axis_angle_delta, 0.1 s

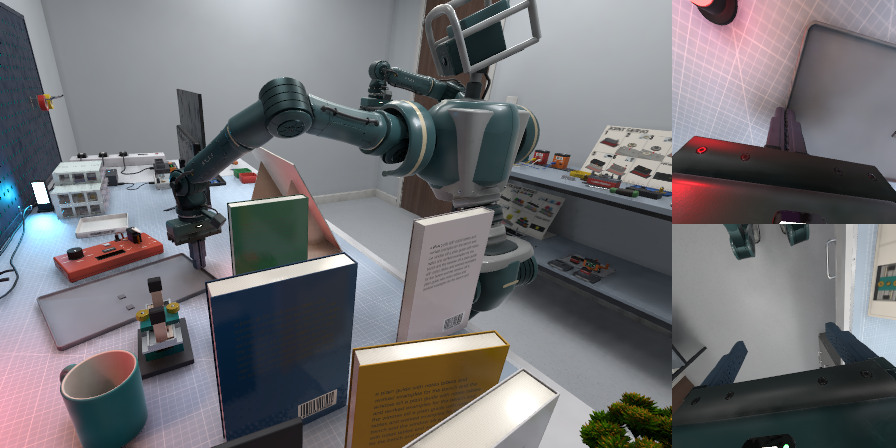R 416 15 289, 0 0 -100, 0 100 0, 110. L 196 680 19, 0 -1 -100, -30 95 -1, 3. Base. Camera -589 766 432, 79 -48 -38, -50 -86 5

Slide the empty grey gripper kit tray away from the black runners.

right position: 0.0 0.0 0.0
left position: -1.8 1.7 0.0; rotation: 0.11 0.03 -0.99 3.3; gripper: 0.0
base: 0.0 0.0 0.0
